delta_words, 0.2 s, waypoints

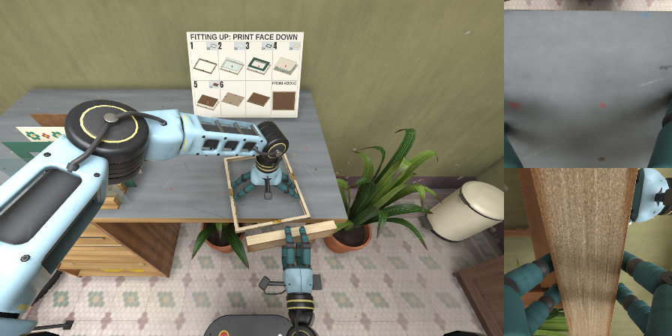R 109 560 213, 2 0 100, 1 -100 0, 47, tips 18 -32 131, 19 32 131, -19 32 131, -19 -32 131. L 37 566 353, -2 100 0, -100 -2 0, 112, tips 19 84 122, 19 -95 113, -19 -88 118, -19 92 115. Base. Head 0 51. Camera 1429, 0 78 62, 100 0 0

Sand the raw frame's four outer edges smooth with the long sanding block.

R up 1 near 46 ccw 1 close 14t500522494i501466487m501465487r501534488 L right 1 up 2 near 2 tipright 1t499515483i500490484m500470454r500526457 B500500500 E499499
